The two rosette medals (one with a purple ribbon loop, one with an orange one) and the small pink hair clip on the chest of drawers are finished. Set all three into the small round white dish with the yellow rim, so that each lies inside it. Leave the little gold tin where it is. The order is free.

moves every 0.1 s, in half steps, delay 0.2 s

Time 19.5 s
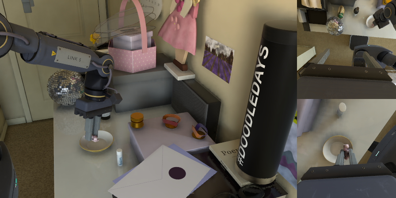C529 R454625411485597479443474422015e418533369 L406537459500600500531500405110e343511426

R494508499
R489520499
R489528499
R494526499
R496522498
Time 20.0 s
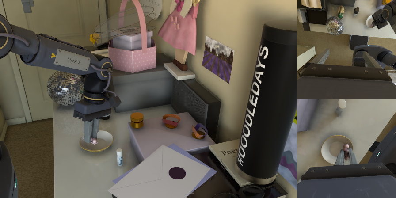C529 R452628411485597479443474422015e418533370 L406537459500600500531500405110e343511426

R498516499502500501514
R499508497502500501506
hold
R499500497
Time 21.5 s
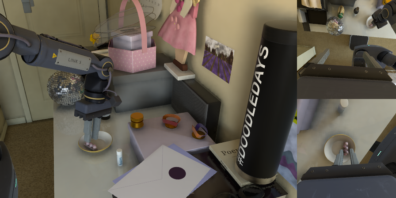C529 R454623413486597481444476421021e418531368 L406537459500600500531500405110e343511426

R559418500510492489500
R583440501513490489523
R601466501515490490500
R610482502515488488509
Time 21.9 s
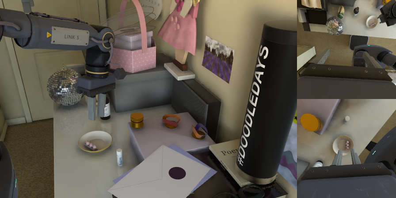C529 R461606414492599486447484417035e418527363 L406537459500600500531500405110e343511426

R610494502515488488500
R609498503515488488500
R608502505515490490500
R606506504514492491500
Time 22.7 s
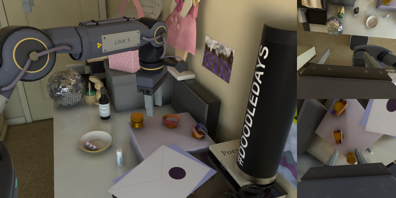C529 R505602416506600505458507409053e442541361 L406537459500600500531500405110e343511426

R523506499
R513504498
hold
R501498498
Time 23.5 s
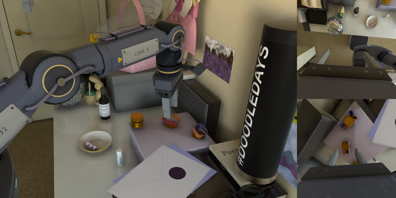C529 R515604417507599507460510409053e450551363 L406537459500600500531500405110e343511425

R499536506499496502500
R501536503499496502500
R500530500
R501524498
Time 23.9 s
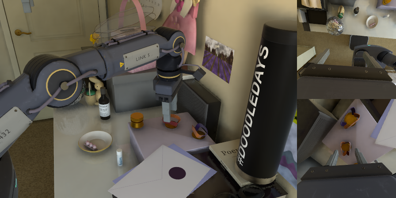C529 R515609418506600507462509408053e451554364 L406537459500600500531500405110e343511426

R499510497
hold
hold
R499498497501500498474
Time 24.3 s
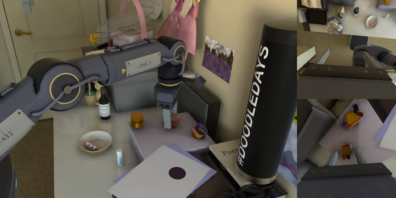C529 R515614419506600507463508407053e451556364 L406537459500600500531500405110e343511425

hold
hold
hold
hold
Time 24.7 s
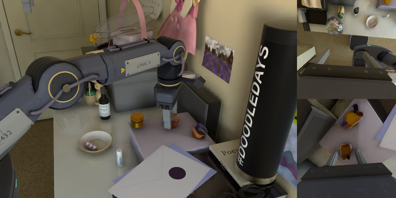C529 R515614419506600507463509407053e451555364 L406537459500600500531500405110e343511425

hold
hold
hold
R497480496
R496462495
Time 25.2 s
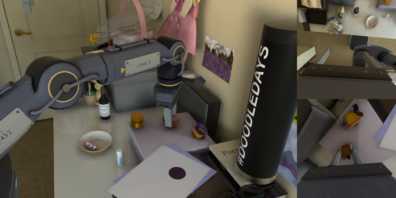C529 R515614419506600507463509407036e451555364 L406537459500600500531500405110e343511425

R489444494500500500500
R481438492
R481444492
R484460492
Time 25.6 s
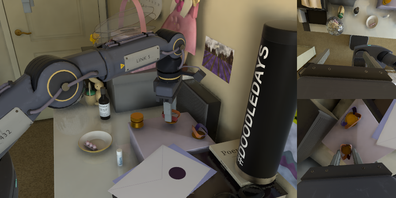C529 R515608418506600507463509407036e451554364 L406537459500600500531500405110e343511425

R490480493
R496492495
hold
hold
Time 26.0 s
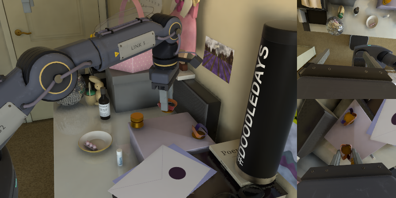C529 R512599417506600507463509407036e449549362 L406537459500600500531500405110e343511426

R478500495498492499500
R455500495496482500500
R437498496496472500500e447440497
R433500494494466499500e447448497
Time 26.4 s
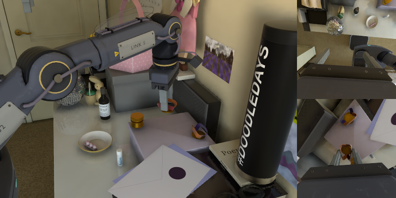C529 R511599417506600506465508407036e448548362 L406537459500600500531500405110e343511426

R431502493494462499500
R436504493494460499500
R443502492494462499500
R445500493493462496500
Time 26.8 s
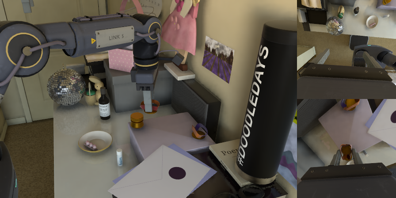C529 R497600417506600503488504401036e437536361 L406537459500600500531500405110e343511426

R446500494493462496500
R447500497493462496500
R451502494493462496500
R451506494495462497500
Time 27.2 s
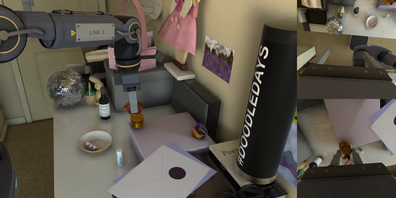C529 R486601416507600500516499401036e429529358 L406537459500600500531500405110e343511426

R451508494496462495500
R450512496496460495500
R450520496496460495500
R454528498497462494500
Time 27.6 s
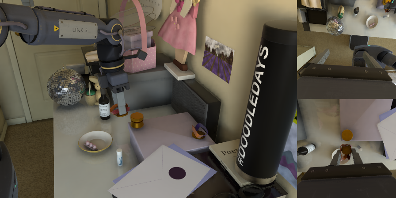C529 R476602416510599499542494410036e423524355 L406537459500600500531500405110e343511426

R456538497497462494500
R462546498497462494500
R471554498497464494500
R480558499498470495500
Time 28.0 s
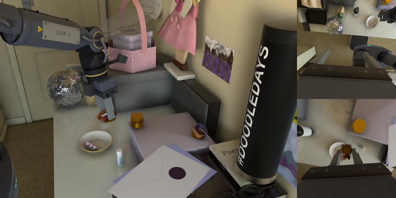C529 R466608416515599499566489425036e419521353 L406537459500600500531500405110e343511426

R486550497499482497500
R488538496501492498500
R493518496
hold
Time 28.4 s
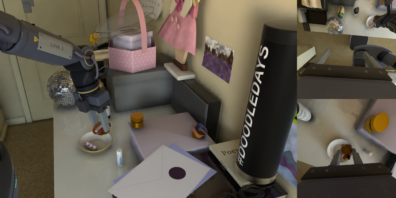C529 R462620416518598501580485441036e418522355 L406537459500600500531500405110e343511426

R499498497500500500500
hold
R499502497
R500510496
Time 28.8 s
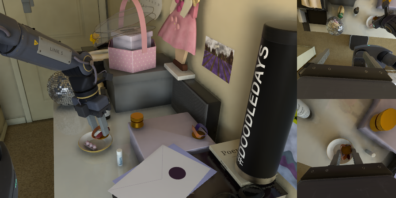C529 R461622416519598501580485442036e418522356 L406537459500600500531500405110e343511426

R500520496
R500524496
R498524495
R498520495
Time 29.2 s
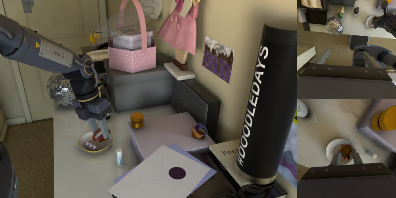C529 R461625415519598501580485442036e419523357 L406537459500600500531500405110e343511426

R500514496500498500514
R499508497500498500506
hold
hold
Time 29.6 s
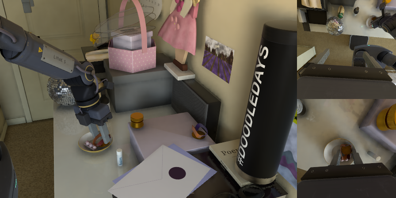C529 R461629415519598501581485442036e419524358 L406537459500600500531500405110e343511426

hold
hold
R499498497
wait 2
R495480497
R493456496
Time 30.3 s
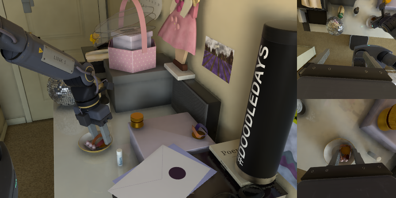C529 R461630415519598501581485443042e420525359 L406537459500600500531500405110e343511426

R496428498500494500500
R505410496500488500500
R522402493498480499500
R540408489496472498504
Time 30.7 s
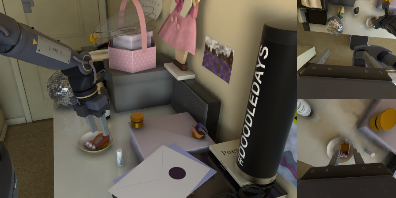C529 R461619415519598502582485445042e418522355 L406537459500600500531500405110e343511426

R564428486496468498500e527496474
R588450483496464498507e542506481
R599472480496462498500e552516487
R599484480496462498503e557520490
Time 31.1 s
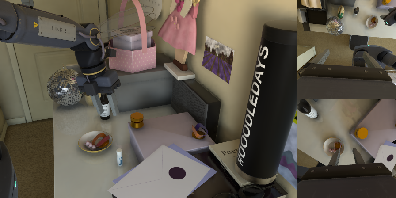C529 R471602413519598504591484463048e421518347 L406537459500600500531500405110e343511426

R599494480496462498500e558526492
R598498482497462496500
R601502481497462496500
R605498481499462497500
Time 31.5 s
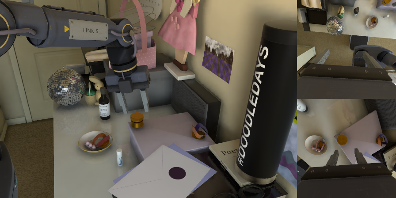C529 R492599410519598506598482490052e433522345 L406537459500600500531500405110e343511426

R608500480499464497500
R604502483500468496505
R594506484500474496500
R579506487499480497500
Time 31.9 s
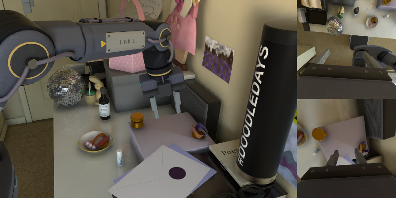C529 R514600406518598510597481516052e446531344 L406537459500600500531500405110e343511426

R559508491499486497500
R545508492499492497497
R528504494501498498500
R516502495
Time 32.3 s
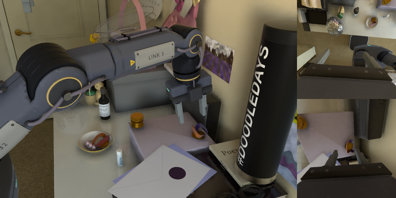C529 R530602404518598512593479529057e457545347 L406537459500600500531500405110e343511425

R506500497501500498507
hold
R497498496500500500500
R497498496
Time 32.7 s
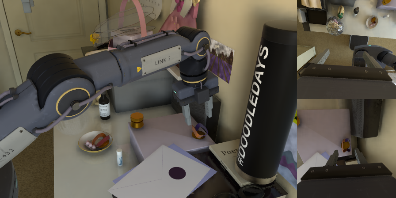C529 R533602404519598512593479530053e460550348 L406537459500600500531500405110e343511425

hold
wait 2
R502516501
R504532502499500502500
R505544503
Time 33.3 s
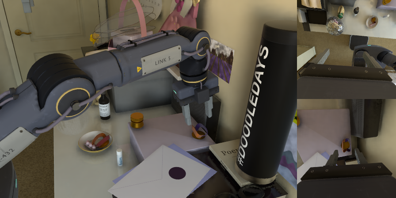C529 R533602404518598512593479530054e460550348 L406537459500600500531500405110e343511426

R505540503499500502500
R504534502
R503526499
hold
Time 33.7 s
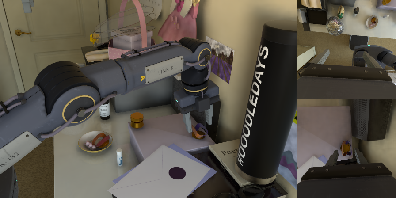C529 R534610405517598511593480530054e462555350 L406537459500600500531500405110e343511426

R499502497
hold
R496500498500500500473
hold
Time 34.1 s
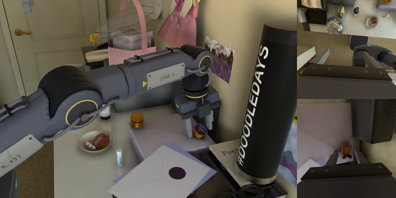C529 R535614405517598511593480530054e462556351 L406537459500600500531500405110e343511425

R497498496
hold
hold
hold
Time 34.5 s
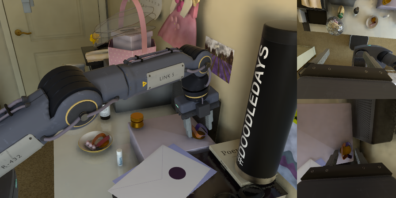C529 R535614405517598511593481530053e462556351 L406537459500600500531500405110e343511425

hold
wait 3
R496482498
R495464497
R490444497
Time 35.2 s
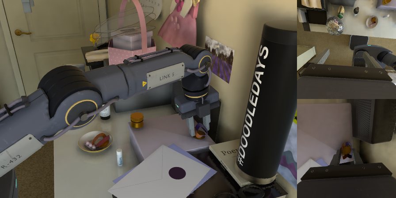C529 R535614405517598511593481530036e462556350 L406537459500600500531500405110e343511426

R484438496
R481446497
R481462497
R488482496
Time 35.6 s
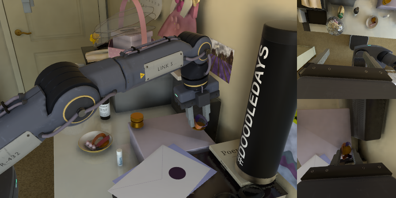C529 R533604405517598511593480530036e461554351 L406537459500600500531500405110e343511425

hold
hold
R499498497
hold
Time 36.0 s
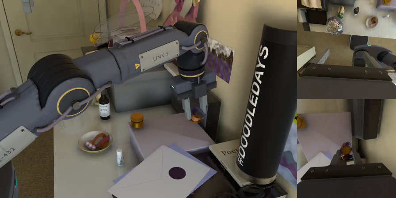C529 R531599405517598511593481530036e459551350 L406537459500600500531500405110e343511426

hold
R479498500500504500500
R458498507500508500500
R427498514501514503500
R407502517500520504500
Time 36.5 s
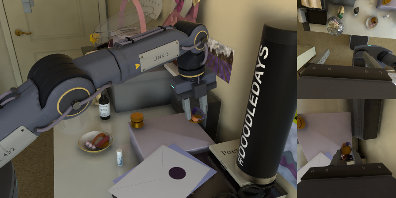C529 R530600405517598511594481529036e459549350 L406537459500600500531500405110e343511425

R395502519502528505500
R393500518501534507500
R393500518501536507500
R396500517501536507500
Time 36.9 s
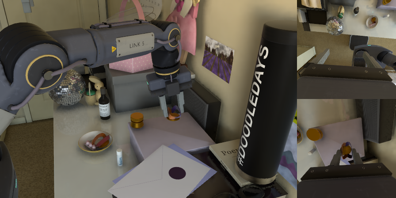C529 R510600410516598509598483512036e446532347 L406537459500600500531500405110e343511426

R399500517503536508500
R401500516503538508500
R403502517503538506500
R401506520503538506500
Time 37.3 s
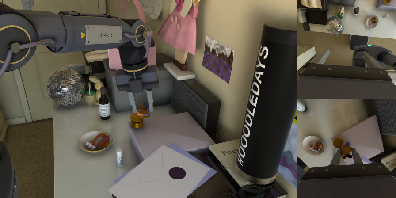C529 R489600414513599506598488486036e435525347 L406537459500600500531500405110e343511426

R399510519505536507500e445480510
R398520518506536506500
R401536516504532505500
R416552514503528504500
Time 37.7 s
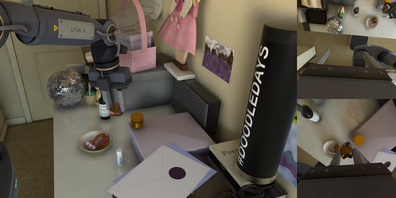C529 R471602417510599505592492463036e427521348 L406537459500600500531500405110e343511426

R443562509503522504500
R464562504504516502500
R481550501504508502500
R490534502502504501500
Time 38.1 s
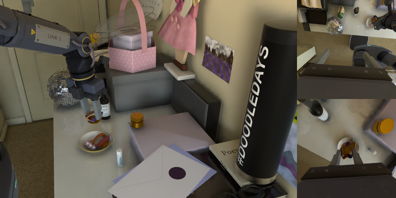C529 R454614421509599506582496443036e418521353 L406537459500600500531500405110e343511426

R496518500
hold
hold
hold
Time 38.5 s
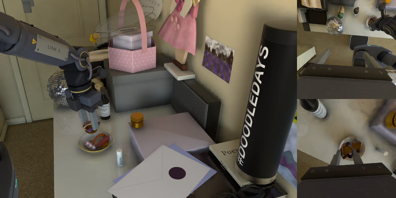C529 R452620422509599506580497440036e418522355 L406537459500600500531500405110e343511426

R497508496
R495518497
R493526496
R495524497
R496520495
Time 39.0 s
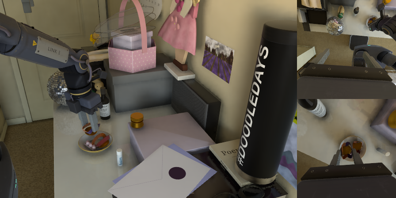C529 R451623422509599507580497440036e418523357 L406537459500600500531500405110e343511426

R499514497500500500515
R499506497500500500505
hold
hold
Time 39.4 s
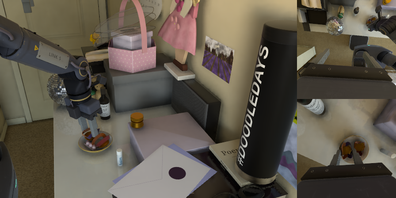C529 R451627421509599507580497441036e419524358 L406537459500600500531500405110e343511426

hold
hold
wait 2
R498484495
R497462494
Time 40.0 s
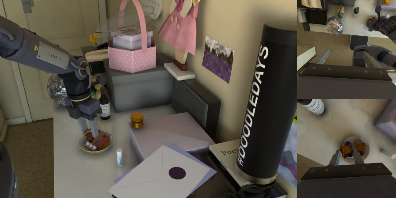C529 R451627422509599507580497441041e419524358 L406537459500600500531500405110e343511426

R494430494499500502500
R491410491498500504516
R491398482497498505500
R493402467494498506534
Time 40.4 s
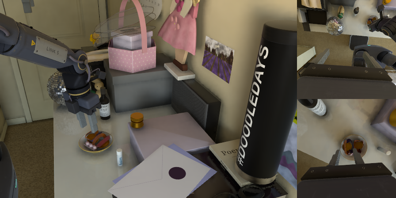C529 R450620421508599506580497441041e418521355 L406537459500600500531500405110e343511426

R495420441494500508500
R495444420494500508537
R494464418494500508500
R495478427495500504526
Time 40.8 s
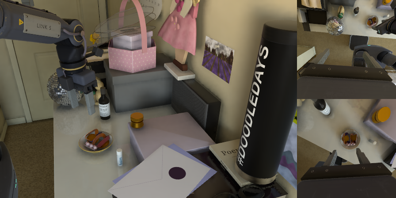C529 R449600414504600503581499441070e416515344 L406537459500600500531500405110e343511426

R497490446498500504500
R497492462
R497496480
hold
